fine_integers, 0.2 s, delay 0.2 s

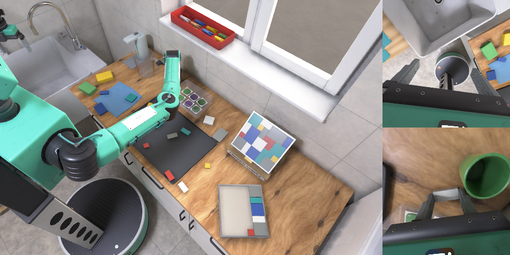R 775 -119 17, -1 0 -100, 94 34 -1, 51. L 348 508 303, 0 0 -100, 59 -80 0, 110. Base. Camera -38 -731 1065, 48 29 -83, 52 -85 0
77509,-11908,1712,-18074,-25666,92,5057,34819,50776,30280,29830,9819,-59,11000,0,0,0

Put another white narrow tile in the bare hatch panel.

75913,-11725,2936,-18081,-25664,68,4555,34821,50785,30277,29831,9819,-59,11000,0,8,-1
